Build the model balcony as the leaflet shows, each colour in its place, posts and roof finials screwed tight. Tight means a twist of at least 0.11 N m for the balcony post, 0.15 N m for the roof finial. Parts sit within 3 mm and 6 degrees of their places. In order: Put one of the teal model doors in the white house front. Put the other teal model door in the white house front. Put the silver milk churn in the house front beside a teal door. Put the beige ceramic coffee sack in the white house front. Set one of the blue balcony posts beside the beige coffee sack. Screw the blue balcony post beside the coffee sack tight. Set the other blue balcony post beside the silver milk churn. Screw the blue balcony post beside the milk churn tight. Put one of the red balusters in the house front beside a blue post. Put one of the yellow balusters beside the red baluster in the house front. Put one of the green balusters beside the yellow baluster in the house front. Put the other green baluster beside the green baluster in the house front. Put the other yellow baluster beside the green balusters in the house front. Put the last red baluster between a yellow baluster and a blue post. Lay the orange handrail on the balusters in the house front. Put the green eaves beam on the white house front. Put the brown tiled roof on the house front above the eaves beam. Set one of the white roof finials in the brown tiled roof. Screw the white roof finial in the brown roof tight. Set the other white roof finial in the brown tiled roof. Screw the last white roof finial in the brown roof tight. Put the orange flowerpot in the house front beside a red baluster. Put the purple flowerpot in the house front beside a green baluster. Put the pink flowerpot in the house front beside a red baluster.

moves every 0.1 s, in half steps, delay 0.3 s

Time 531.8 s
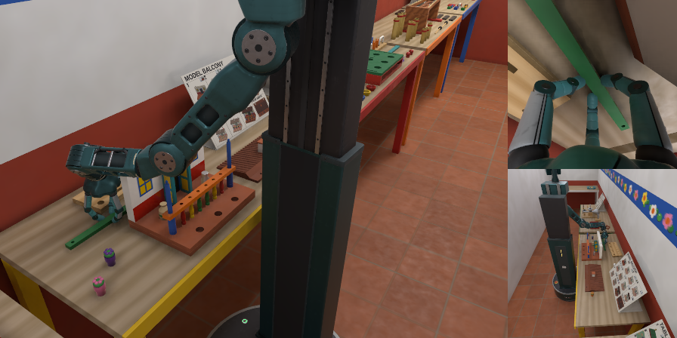C532 R393691492500600500492500400024t500481650i521512652m484509650e453617456

Rt500502499i474485486m510494493
Rt500499501i477487489m507496496
Rt500498502i479488490m505497497
Rt500497502i480489491m504498497
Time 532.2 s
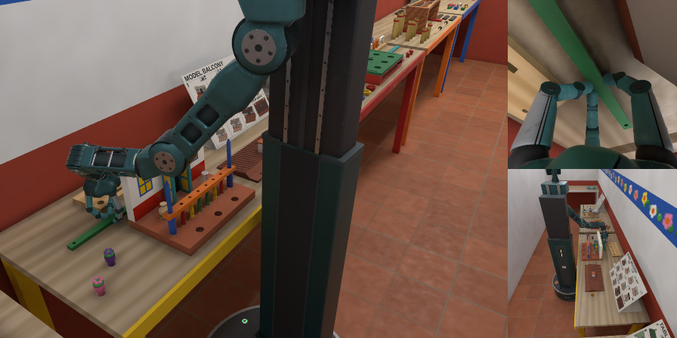C532 R393691492500600500493500400014t500492645i524514653m491505647e453617456

Rt500496502i482490492m502499498
Rt500494502i485491493m500500499
Rt500493503i487492495m498501501
R500500500t500495502i486492494m499500500
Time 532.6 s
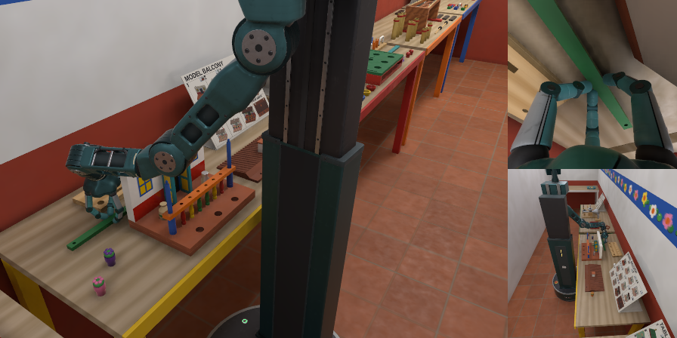C532 R393690492500600500492500400015t500490646i524514653m491505648e453617456

Rt500502499i481489491m505497497
R500498500t500507497i477487488m510494494
R500494500t500508496i476486487m512493492
R500492500t500507497i476486487
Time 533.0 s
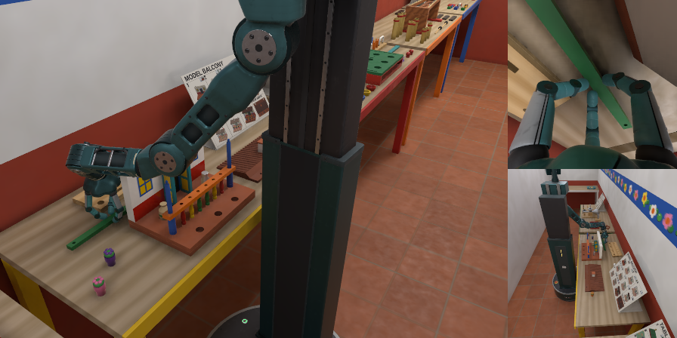C532 R393690492500600500492500400020t500485649i523513652m488507648e453617456

R500490498t500506497i477487488m511493493
R500490498t500505498i478487489m510494494
R498492498t500504498i479488489
R498496500t500503498i480488490m509495495
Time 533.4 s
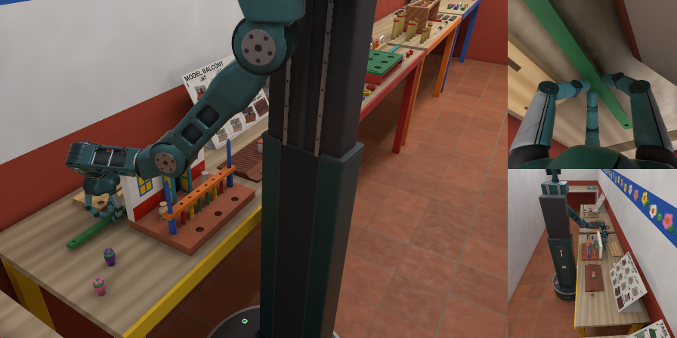C532 R393689492500600500492500400017t500487648i522513652m489507648e453618456

R500498500i481489490m508496495
Rt500502499i482490491m507496496
Rm506496496
hold
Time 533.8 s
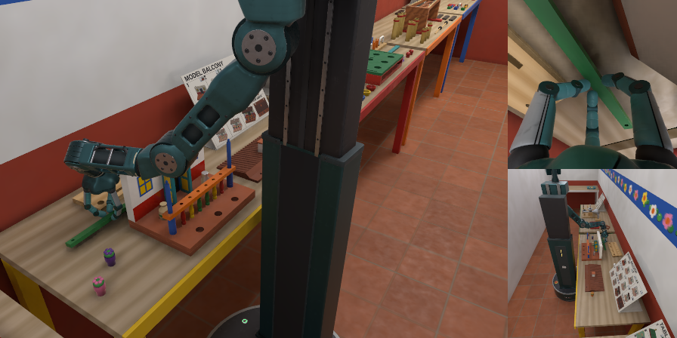C532 R393688492500600500493500400017t500487648i522513652m489507649e454618455

hold
Ri482490492
Rt500501499
Ri483490492m506497496
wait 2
Rt500502499i482489491m507496496
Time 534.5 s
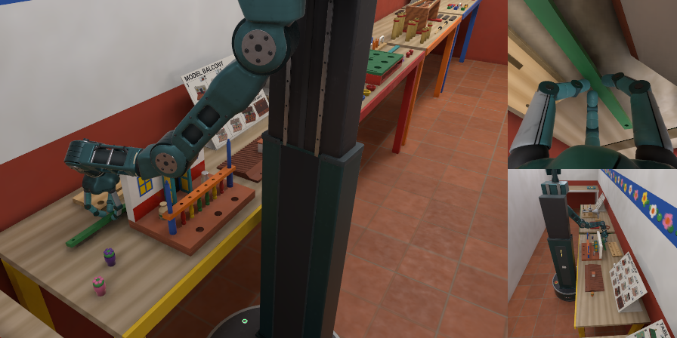C532 R393688492500600500493500400018t500487648i522513652m489507649e454618455

Rt500503499i481489491
hold
Rm508496495
hold
Rt500502499i482490492m506496496
Rt500501499i483490492
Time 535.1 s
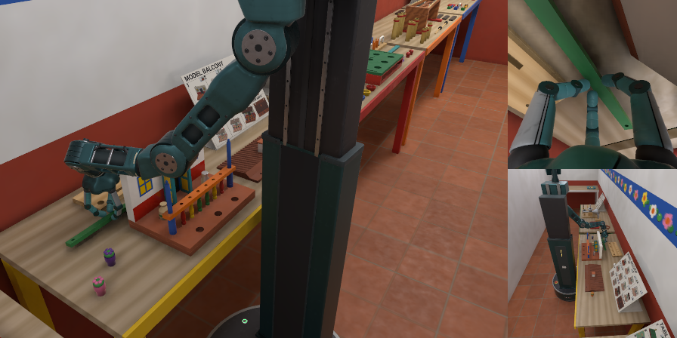C532 R393688492500600500493500400018t500487648i522513652m488507649e454618455

Rm505497496
Ri484491493m505497497
Ri483490492m506497496
Rt500503498i481489490m508495495
Ri480489490
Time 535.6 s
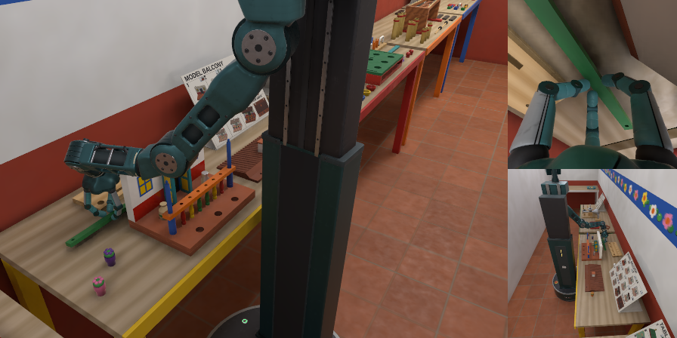C532 R393688492500600500493500400018t500487648i522513652m488507649e454618455

Rt500504498
Ri479488489m509495494
Rt500505498i478488489m510494494
hold
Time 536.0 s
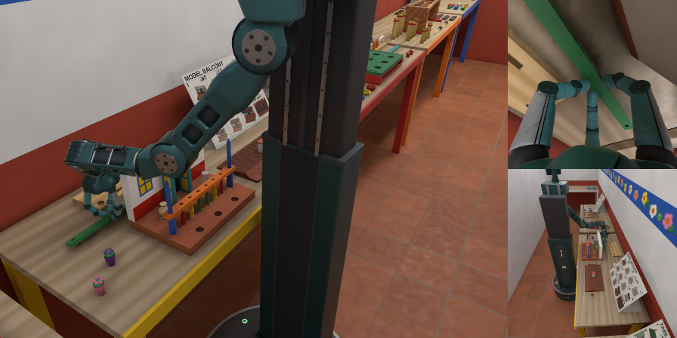C532 R393688492500600500493500400018t500487648i522513652m488507648e454618455

hold
Rt500504498i479488490m509495494
Rt500503498i480489490m508495495
Ri481489491
